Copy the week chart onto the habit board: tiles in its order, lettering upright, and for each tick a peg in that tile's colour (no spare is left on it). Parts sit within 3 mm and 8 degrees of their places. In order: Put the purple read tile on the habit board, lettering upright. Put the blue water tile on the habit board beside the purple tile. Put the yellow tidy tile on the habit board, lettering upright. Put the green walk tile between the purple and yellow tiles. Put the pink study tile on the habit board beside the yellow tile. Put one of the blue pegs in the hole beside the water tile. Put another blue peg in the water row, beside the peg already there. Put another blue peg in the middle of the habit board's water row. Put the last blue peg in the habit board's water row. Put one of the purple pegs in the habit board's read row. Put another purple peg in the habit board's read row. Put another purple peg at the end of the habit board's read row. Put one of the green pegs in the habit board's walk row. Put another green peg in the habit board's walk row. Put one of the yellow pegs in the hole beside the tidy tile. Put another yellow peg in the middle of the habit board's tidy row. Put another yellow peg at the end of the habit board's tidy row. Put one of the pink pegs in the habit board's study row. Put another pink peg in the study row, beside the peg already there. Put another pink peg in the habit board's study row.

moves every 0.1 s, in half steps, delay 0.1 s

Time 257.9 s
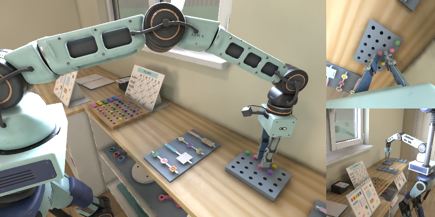C529 R580615365500600500509500600024e498512364

R498520499
R500520500
R502518501
R502510501
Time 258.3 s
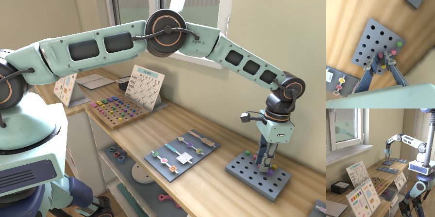C529 R580619365500600500509500600024e499515364

R500504500
hold
R500500500502500501484
hold
hold
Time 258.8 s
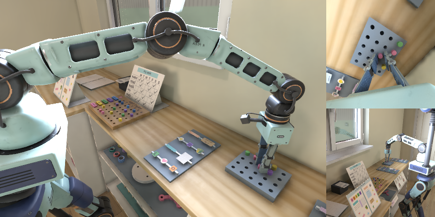C529 R580620365500600500509500600020e499516364

hold
hold
hold
R500494500
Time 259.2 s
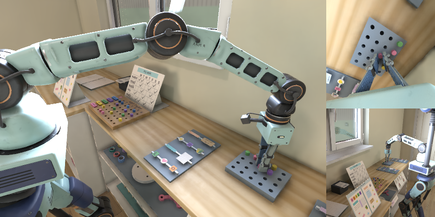C529 R580620365500600500509500600014e499516364

R500484500
R500472500
R500462500
R500460500
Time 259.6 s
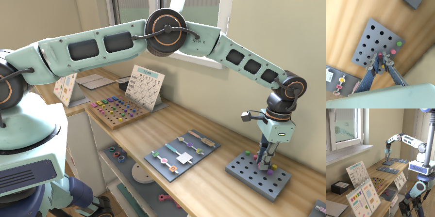C529 R580615365500600500509499600014e498512364

R498468499
R500480500
R500492500
hold
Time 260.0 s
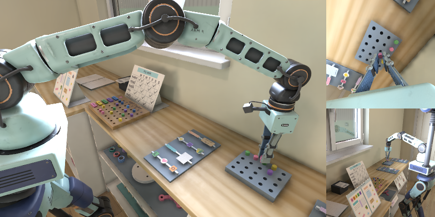C529 R580609365500600500509500600014e498509364

hold
R483500508500496500500
R465500520500490500500
R441496536498484499500
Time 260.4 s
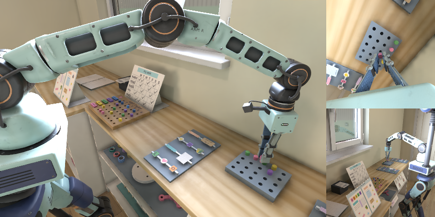C529 R578609366500600501507499600014e496504366

R420498548498478499500
R409498554499474502500
R406498555499472502500e452438540
R406498555499474502500
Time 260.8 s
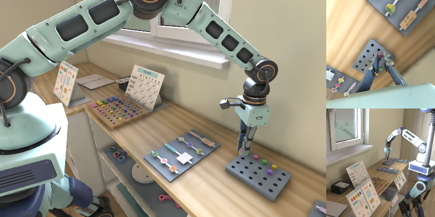C529 R561609376501600500489500599014e485488375

R404498557499474502500
R405498555499472502500
R406498555499472502500
R406498555499474502500
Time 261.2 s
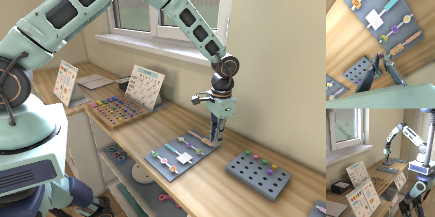C529 R540608389501600500469500595014e474477380

R406500555499474502500
R405498555499474502500
R406498555499474502500
R406498557499472502500
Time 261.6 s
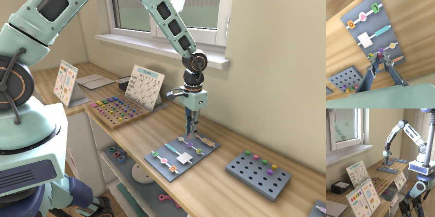C529 R519608401501600500451500587014e464469385

R406498555499472502500
R405498555501474503500
R405498555501474503500
R406500555500474500500
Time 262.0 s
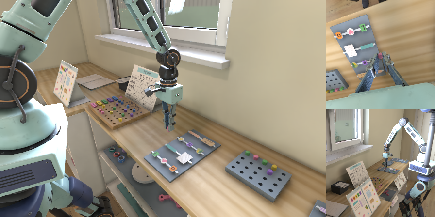C529 R498608413500600500434500575014e454465389

R406500557500474500500
R406498557499472502500
R406498555499472502500
R406498555502474501500
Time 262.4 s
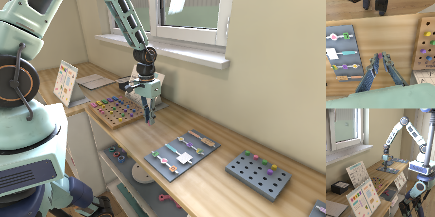C529 R477607426500600500419500559014e443463394

R405498555502474501500
R405498555499472502500
R405500555499472502500
R406500555502474501500
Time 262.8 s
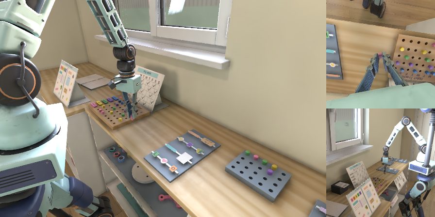C529 R457607438500600499409500541014e432462399

R406498555502474501500e445506522
R406498555500474500500e447510523
R411500551500474500500e456512522
R430512542502476501500
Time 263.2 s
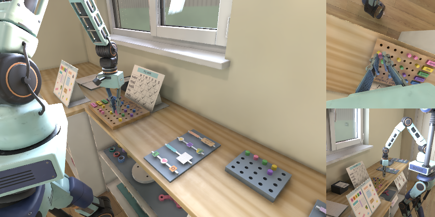C529 R436607451500600500402500522014e420464404

R454524526501482503500
R479526513501488503500
R493520506
hold
